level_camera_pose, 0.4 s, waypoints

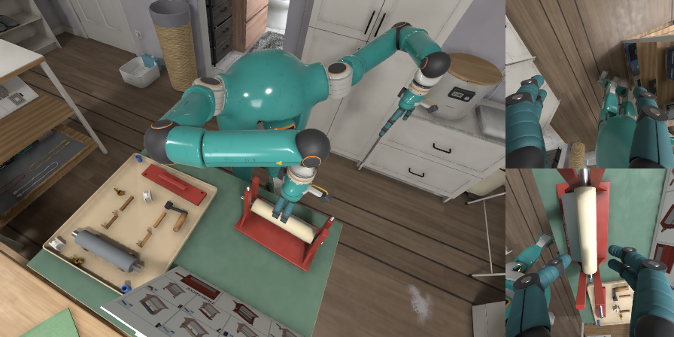R 121 572 297, -2 100 1, -51 0 -86, 55, tips 0 -37 146, 12 35 146, -12 35 147. L 554 600 658, 0 100 0, -76 0 -65, 126, tips 0 75 145, 12 -74 147, -12 -74 147. Base. Camera 782, 4 81 58, 100 -5 0
R530643324498600501449500414055t500500500i500500500m500500500 L639650414500600500424500435126t500500500i500500500m500500500 B500500500

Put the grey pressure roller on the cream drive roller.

R519631324498600501449500414055t500501500 L639650415
